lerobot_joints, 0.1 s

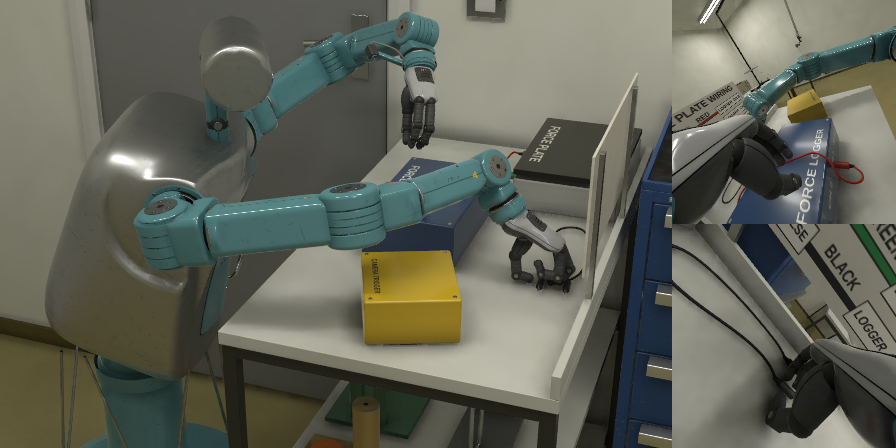R joints 124 9 -101 61 68 -76 65, 754 -90 -2, -2 -11 -99, 98 -20 0, 11, tips 17 28 106, 17 66 107, 6 44 74. L joints 134 59 -82 103 132 -69 -11, 516 162 161, -16 -27 -95, -44 88 -17, 24, tips 15 -27 124, 21 -66 125, 4 -66 125. Torso joints 70. Base. Camera 635 -1797 929, -12 89 -43, 99 13 -2
{"right_j1.pos": 124.3, "right_j2.pos": 9.2, "right_j3.pos": -101.4, "right_j4.pos": 61.2, "right_j5.pos": 68.5, "right_j6.pos": -75.8, "right_j7.pos": 65.3, "right_grip.pos": 12, "right_thumb_x.pos": 17.1, "right_thumb_y.pos": 28.2, "right_thumb_z.pos": 106.2, "right_index_x.pos": 17.4, "right_index_y.pos": 65.8, "right_index_z.pos": 107.4, "right_middle_x.pos": 6.5, "right_middle_y.pos": 43.7, "right_middle_z.pos": 74.3, "left_j1.pos": 133.6, "left_j2.pos": 58.8, "left_j3.pos": -82.5, "left_j4.pos": 102.8, "left_j5.pos": 132.2, "left_j6.pos": -69.3, "left_j7.pos": -11.3, "left_grip.pos": 25, "left_thumb_x.pos": 15.1, "left_thumb_y.pos": -27.3, "left_thumb_z.pos": 124.3, "left_index_x.pos": 21.3, "left_index_y.pos": -66.5, "left_index_z.pos": 125.3, "left_middle_x.pos": 4.3, "left_middle_y.pos": -66.1, "left_middle_z.pos": 125.3, "t1.pos": 70.4, "forward.pos": 0.0, "left.pos": 0.0, "turn_left.pos": 0.0}

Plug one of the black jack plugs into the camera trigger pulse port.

{"right_j1.pos": 124.1, "right_j2.pos": 9.2, "right_j3.pos": -101.5, "right_j4.pos": 61.2, "right_j5.pos": 68.3, "right_j6.pos": -75.7, "right_j7.pos": 65.4, "right_grip.pos": 12, "right_thumb_x.pos": 17.2, "right_thumb_y.pos": 28.1, "right_thumb_z.pos": 106.2, "right_index_x.pos": 16.8, "right_index_y.pos": 65.3, "right_index_z.pos": 108.1, "right_middle_x.pos": 6.5, "right_middle_y.pos": 43.7, "right_middle_z.pos": 74.4, "left_j1.pos": 133.6, "left_j2.pos": 58.7, "left_j3.pos": -82.5, "left_j4.pos": 102.8, "left_j5.pos": 132.2, "left_j6.pos": -69.3, "left_j7.pos": -11.3, "left_grip.pos": 25, "left_thumb_x.pos": 14.9, "left_thumb_y.pos": -27.1, "left_thumb_z.pos": 124.3, "left_index_x.pos": 21.3, "left_index_y.pos": -66.7, "left_index_z.pos": 125.4, "left_middle_x.pos": 4.4, "left_middle_y.pos": -66.4, "left_middle_z.pos": 125.0, "t1.pos": 70.3, "forward.pos": 0.0, "left.pos": 0.1, "turn_left.pos": 0.0}
